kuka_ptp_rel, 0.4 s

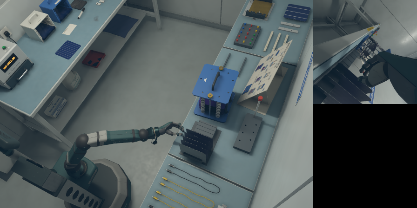R joints 54 29 83 -21 -90, 489 -643 88, -1 -100 0, 100 -1 0, 9, tips 15 35 124, 24 59 125, 7 59 125. Torso joints 237. Base. Camera -93 -1010 1564, 41 34 -85, 42 -89 -16

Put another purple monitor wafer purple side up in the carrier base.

PTP_REL {A1 1.21, A2 5.26, A3 -8.27, A4 2.82, A5 -0.40}
GRIP(9.5)
